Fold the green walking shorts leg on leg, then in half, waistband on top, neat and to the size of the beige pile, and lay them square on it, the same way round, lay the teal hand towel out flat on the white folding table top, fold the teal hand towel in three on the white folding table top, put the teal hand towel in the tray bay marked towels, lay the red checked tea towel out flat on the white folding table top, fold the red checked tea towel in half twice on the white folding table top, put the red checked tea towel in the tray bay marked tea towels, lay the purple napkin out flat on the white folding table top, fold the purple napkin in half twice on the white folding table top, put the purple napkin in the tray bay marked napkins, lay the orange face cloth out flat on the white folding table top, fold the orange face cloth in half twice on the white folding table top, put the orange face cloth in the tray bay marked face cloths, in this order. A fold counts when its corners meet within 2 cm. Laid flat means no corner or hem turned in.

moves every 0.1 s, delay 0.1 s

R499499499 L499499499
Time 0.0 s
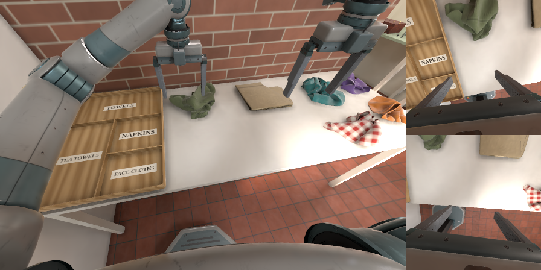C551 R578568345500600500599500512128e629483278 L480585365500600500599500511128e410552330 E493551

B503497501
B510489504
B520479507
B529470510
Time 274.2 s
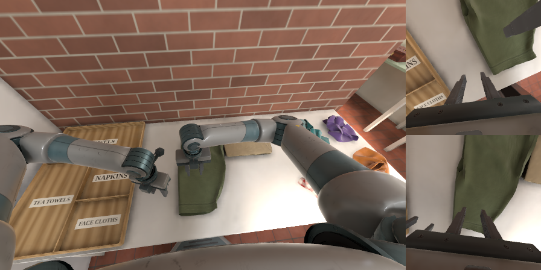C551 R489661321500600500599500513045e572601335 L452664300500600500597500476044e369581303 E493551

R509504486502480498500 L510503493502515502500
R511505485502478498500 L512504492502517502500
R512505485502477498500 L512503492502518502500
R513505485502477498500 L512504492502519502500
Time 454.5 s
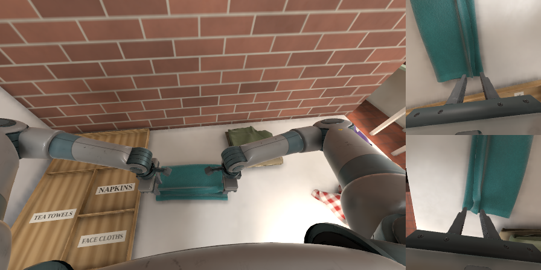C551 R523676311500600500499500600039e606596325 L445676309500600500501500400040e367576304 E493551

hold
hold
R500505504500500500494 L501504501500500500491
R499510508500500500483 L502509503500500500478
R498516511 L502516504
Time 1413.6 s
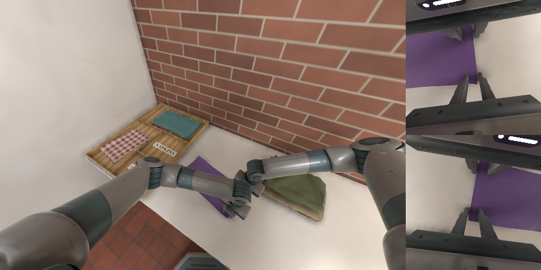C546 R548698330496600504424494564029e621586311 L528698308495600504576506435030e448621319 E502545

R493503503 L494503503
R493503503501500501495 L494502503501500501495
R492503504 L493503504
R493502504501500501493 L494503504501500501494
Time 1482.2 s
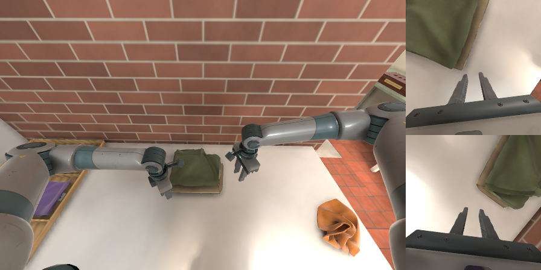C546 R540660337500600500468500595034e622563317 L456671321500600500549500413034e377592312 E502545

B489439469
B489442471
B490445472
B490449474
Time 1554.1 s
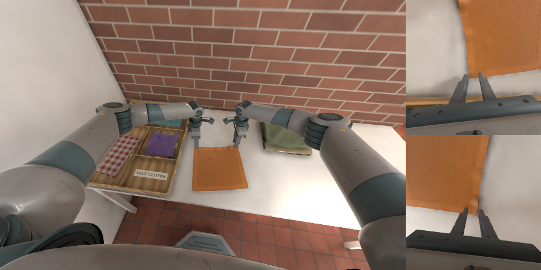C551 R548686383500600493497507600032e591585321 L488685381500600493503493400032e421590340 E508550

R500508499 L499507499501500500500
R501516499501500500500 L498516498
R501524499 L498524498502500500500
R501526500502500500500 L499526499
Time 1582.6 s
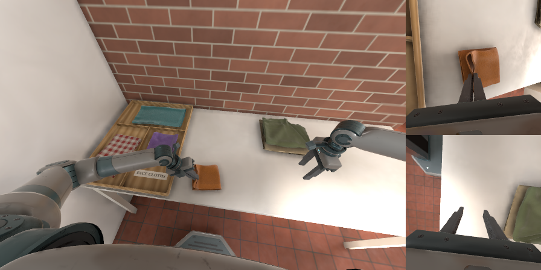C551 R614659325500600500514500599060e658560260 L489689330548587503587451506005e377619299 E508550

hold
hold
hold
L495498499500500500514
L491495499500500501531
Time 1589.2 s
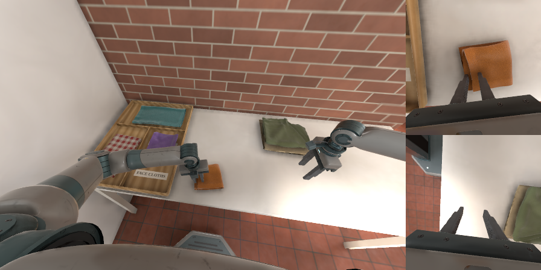C551 R614659325500600500514500599060e659560260 L492692328512599501599488507028e400623314 E508550

L502502500500500506500
L499506500
L498509499
L498508499
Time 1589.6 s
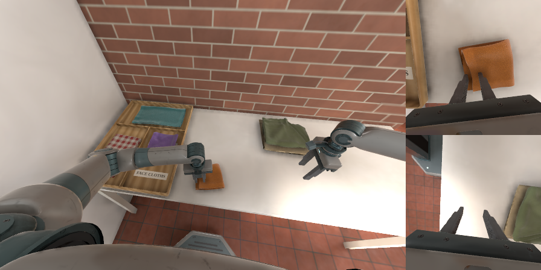C551 R613659325500600500514500599060e658559260 L493692328504600500600496507031e406623316 E508550

hold
hold
hold
L499504500500500500497
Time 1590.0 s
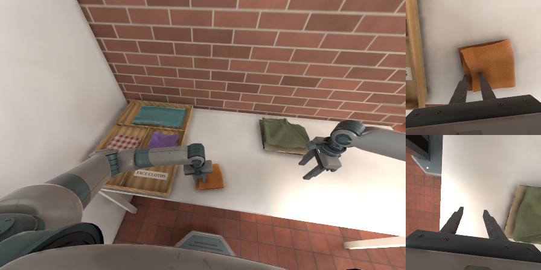C551 R614659326500600500514500599060e658560261 L494693328505600500600495507031e406624316 E508550

L500504500500500500494
L501504499
L501503499500500500496
hold
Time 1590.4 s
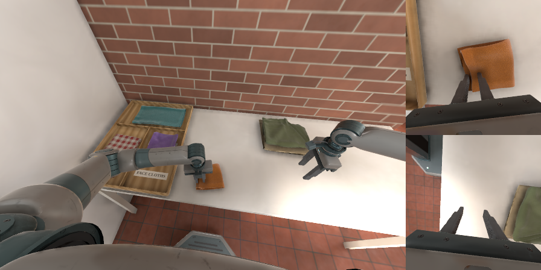C551 R614659326500600500514500599060e658560261 L494693328505600500600495506023e406624316 E508550

L501503500500500499496
hold
L501503500500500499496
hold
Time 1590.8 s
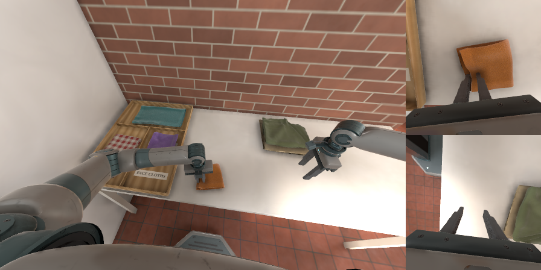C551 R614659326500600500514500599060e658560261 L495693328506600500600494506017e407624316 E508550

L501504500500500499500
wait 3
L501499499
L501494498500500500504
L501490497
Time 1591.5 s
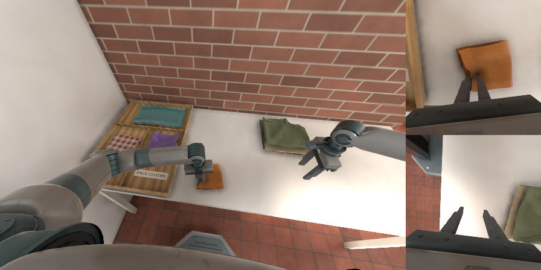C551 R614659326500600500514500599060e659560261 L495693329506600500600494506017e407624316 E508550

L500488496500500500510
L499488491
L497489485500500500504
L497492482
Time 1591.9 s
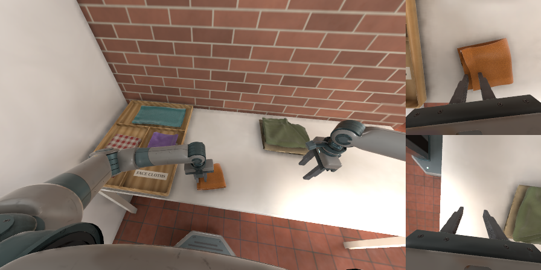C551 R613659325500600500514500599060e658559260 L495690327506600500600494506030e407623316 E508550

L498495483e499500499
hold
L499499494
hold
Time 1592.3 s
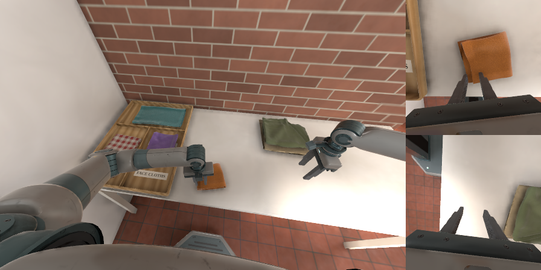C551 R614659325500600500514500599060e658560260 L495688323506600500600494506034e406624316 E508550

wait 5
L499500499
hold
hold
L500501498
L501503497
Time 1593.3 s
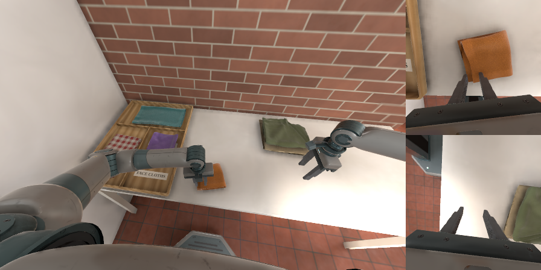C551 R613659325500600500514500599060e658560260 L495688322506600500600494506034e406624315 E508550

L502506496
L502508496501500499500
L502509497
L501510499
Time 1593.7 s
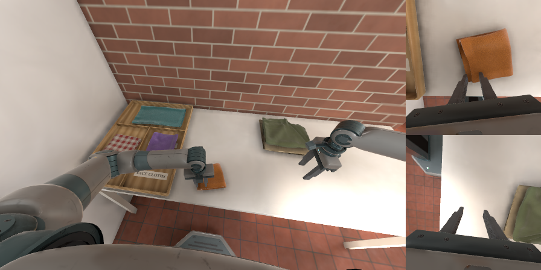C551 R613659325500600500514500599060e658560260 L496690321506600500600494506034e406625314 E508550

L500510500500500499500
L499509500
hold
hold
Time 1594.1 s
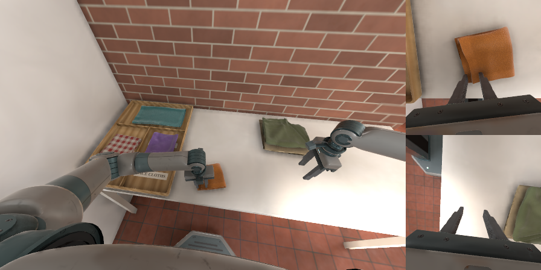C551 R614659325500600500514500599060e658560260 L496693321507600500600493506034e406626314 E508550

hold
L498503499500500500497
hold
L497503499500500500497
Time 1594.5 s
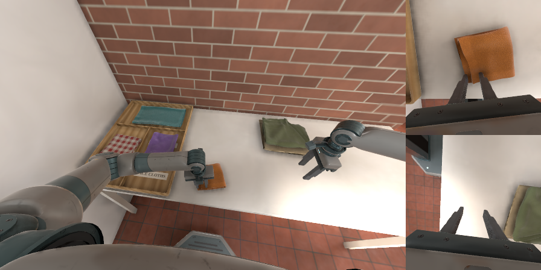C551 R614659326500600500514500599060e658560260 L496693321508600500600492506031e406626314 E508550

L496502498
L495502498500499500497
L495502499500499499500
L495502499500500499497
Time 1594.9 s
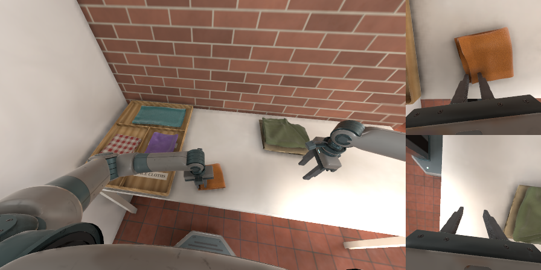C551 R613659326500600500514500599060e658560260 L496693321509600501599491506027e405626313 E508550

L494502499
L494502499500500500497
L495502499500500500500
hold
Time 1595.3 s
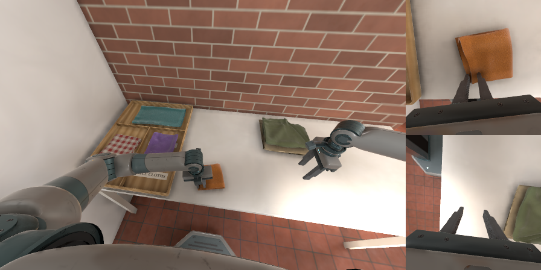C551 R613659326500600500514500599060e658560260 L495693321510600501599490506023e404626312 E508550

hold
hold
L496503499500500500497
hold
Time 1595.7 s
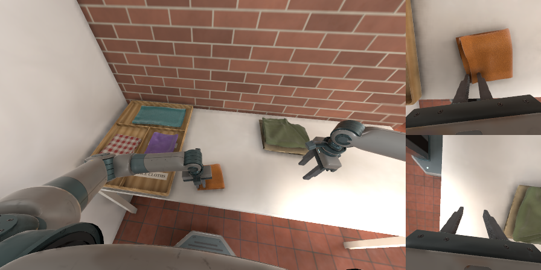C551 R613659326500600500514500599060e658560260 L495693321510599501599490506023e403626312 E508550

hold
L496502499500500500497
L495502499
L495502499500500499500
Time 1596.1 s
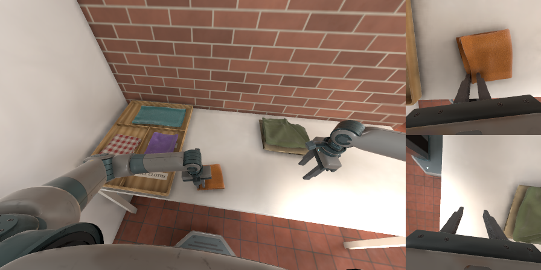C551 R613659326500600500514500599060e658560260 L495693321511599501599489506019e402626312 E508550

hold
hold
hold
hold
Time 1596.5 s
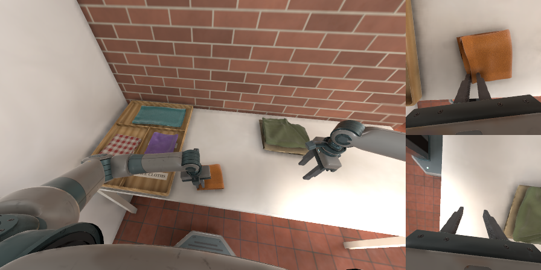C551 R613659326500600500514500599060e658560260 L494693321513599501599487506018e401626311 E508550

L497501499
L497498498500500501503
L497495499
L498492499500500501506
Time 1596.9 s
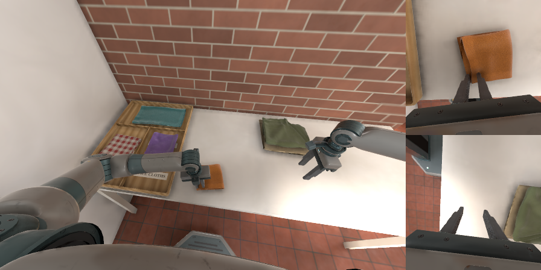C551 R613659325500600500514500599060e658560260 L494692321512599501599488506022e401625311 E508550

L498490499
L499489500500500500503
L499489500
L499490500
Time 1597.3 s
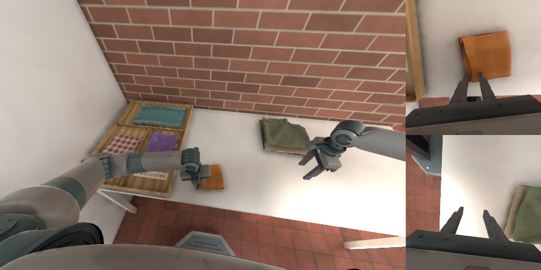C551 R614659325500600500514500599060e658560260 L494690321512599501599488506030e401625312 E508550

L499493499
hold
hold
hold
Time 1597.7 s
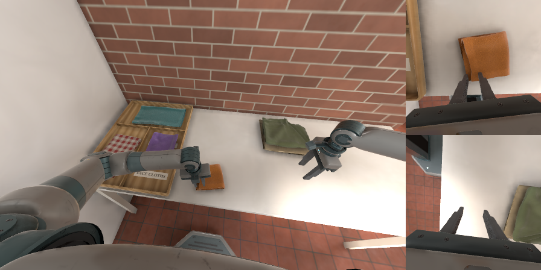C551 R614659325500600500514500599060e658560260 L494688321512599501599488506030e401624313 E508550

L499499504500500500505
L499499509500500499513
L498499515
L498499519500500498508
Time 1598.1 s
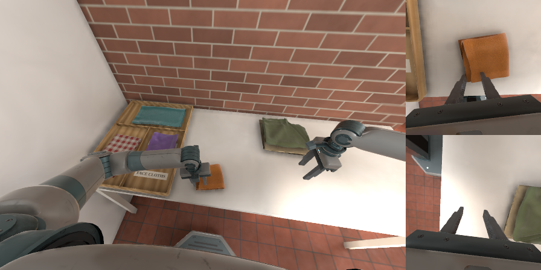C551 R614659325500600500514500599060e658560260 L494688323512599501599488506043e401623313 E508550

L498498520500500498500e496491507
L498498521500500497504
L499498518
L499498514
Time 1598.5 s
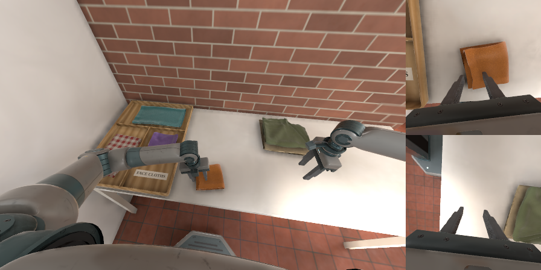C551 R614659325500600500514500599060e658560260 L493688329514599501599486506055e400622314 E508550

L499499509
hold
hold
hold
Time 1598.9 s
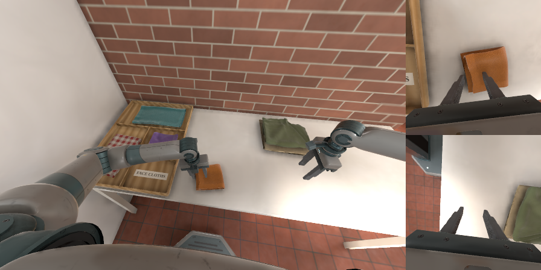C551 R614659325500600500514500599060e658560260 L493687332515599501599485506055e399620315 E508550

hold
L499503499
L498507499
L498513499
L498517499
L498517499
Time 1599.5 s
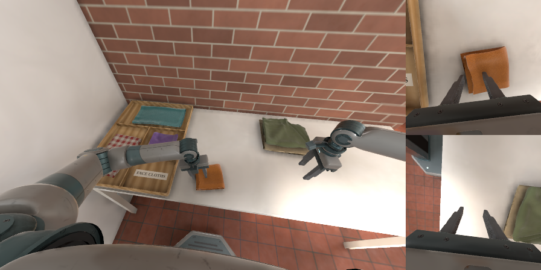C551 R614659325500600500514500599060e658560260 L493689332515599501599485506055e399621315 E508550

L499516499
L499512500
L499509499
hold
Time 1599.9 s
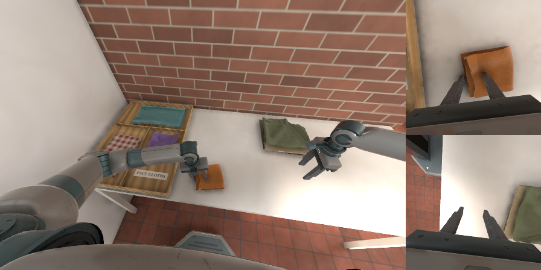C551 R614659325500600500514500599060e658560260 L493694332516599501599484506055e400623313 E508550

hold
hold
L500505499500500500496
L501505499500500499492
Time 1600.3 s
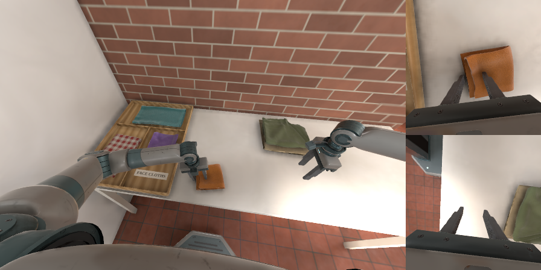C551 R614659326500600500514500599060e658560261 L494694333517599501598483506052e399623313 E508550

L501505499
L500505499500500499495
L501505499500500499500
L501506499500500499495
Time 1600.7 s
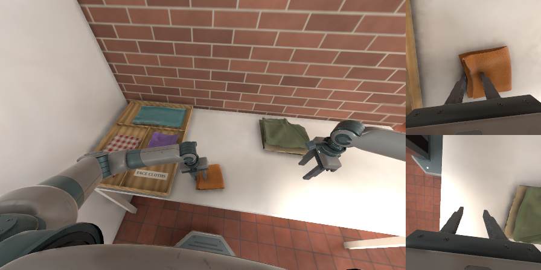C551 R614659326500600500514500599060e658560261 L494694333519598501598481506043e399623313 E508550

L502506499500500499500
L502506499500499499495
L502506499500499498500
L501505499500500498495
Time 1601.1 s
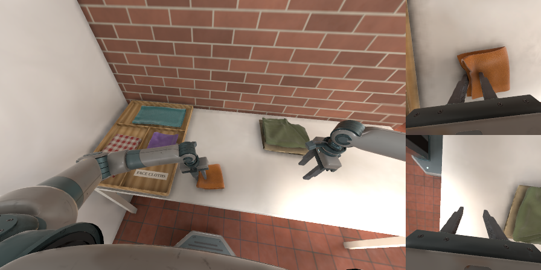C551 R614659326500600500514500599060e659560261 L496694333522598501597478506035e398624312 E508550

L502505499500500497500
L501505499500500498500
L500505499500500498500
hold
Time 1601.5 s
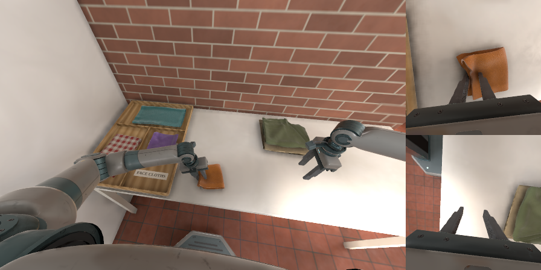C551 R614659326500600500514500599060e659560261 L496694333525597502597475506031e397624311 E508550

hold
hold
hold
L500506499500500500493
L501506499500500500490
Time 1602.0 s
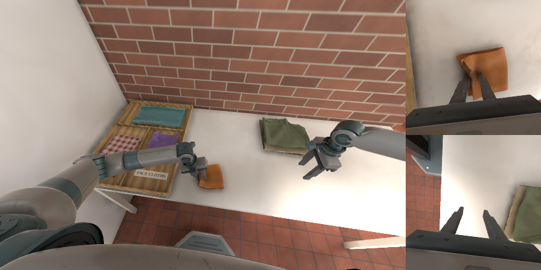C551 R614659326500600500514500599060e659560261 L496694333526596502596474506025e397624311 E508550

L501506499500500501493
L501506499500500501490
L502506499
L502506499500500501491
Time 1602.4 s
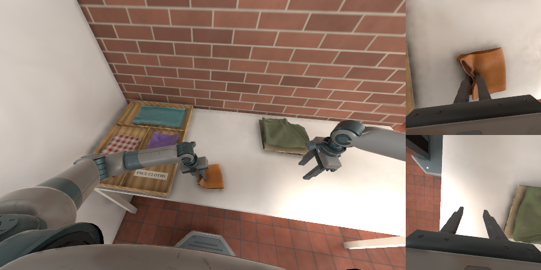C551 R614659326500600500514500599060e658560261 L497694333527596502596473506018e397624311 E508550

L503505499
L502505498499500501492
L503503498499500501492
L503503498500500501492
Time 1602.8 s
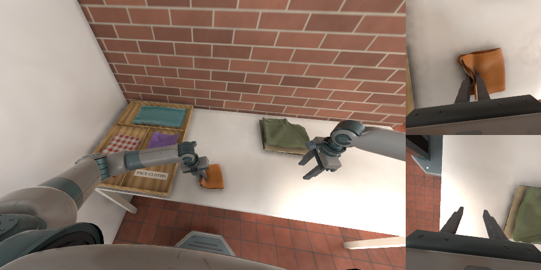C551 R614659326500600500514500599060e659560261 L498694334526596502596474506015e398624311 E508550

L503503498
L502504498500500500493
L501504498500500500493
L500504498499500500493
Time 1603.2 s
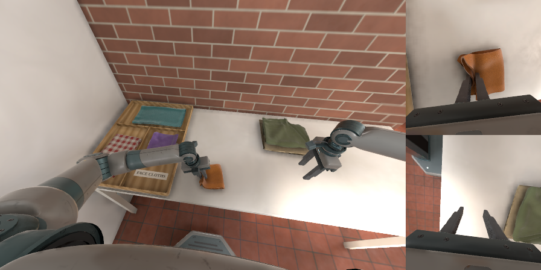C551 R614659326500600500514500599060e659560261 L499693333526597502596474506014e399624312 E508550

hold
hold
hold
L499502498
L499499498
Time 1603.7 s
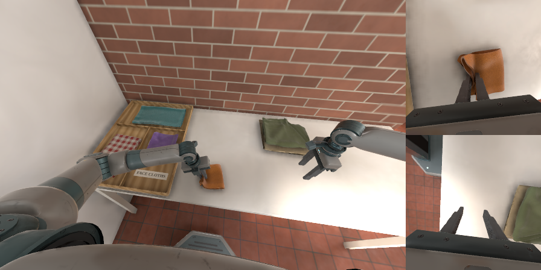C551 R614659326500600500514500599060e659560260 L499693333526597502596474506013e399624312 E508550

L498495498500501500500
L497490498
L495483498e496490508
L493478499500502501500e494487509
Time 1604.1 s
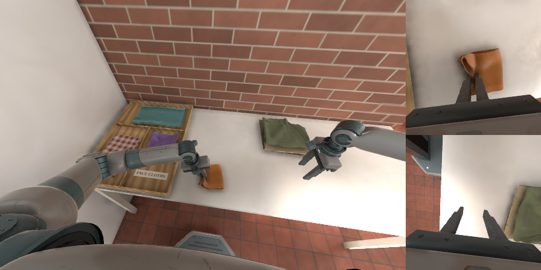C551 R614659325500600500514500599060e658560260 L498690333526597501596474505011e398623312 E508550

L491477499
L492480499
L494486499
hold
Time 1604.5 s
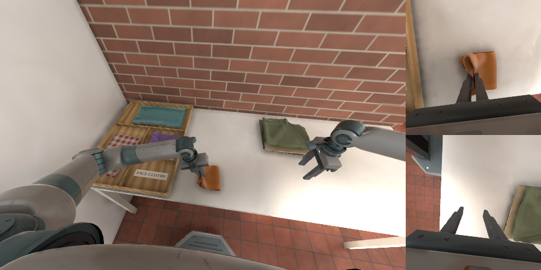C551 R614659325500600500514500599060e658560260 L496685333525597501597475504011e396620314 E508550

hold
L499499499500500499500
hold
hold
L496495499500501499500
